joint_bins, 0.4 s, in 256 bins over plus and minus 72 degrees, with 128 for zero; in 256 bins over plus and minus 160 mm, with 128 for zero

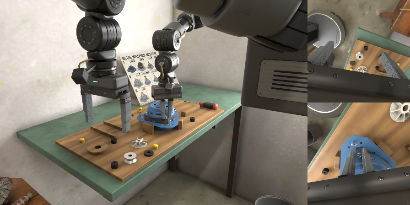R joints 95 12 -115 107 -66 -2 -134, 459 -94 90, 0 0 -100, 67 74 0, 16. L joints 112 41 -114 130 -72 7 86, 420 271 205, 0 0 -100, 100 1 0, 110. Torso joints 767. Base. Camera 39 647 430, 51 -80 -32, -84 -54 -1

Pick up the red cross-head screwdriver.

136 132 133 135 123 135 143 37 128 128 128 128 128 128 128 255 128 128 128 128
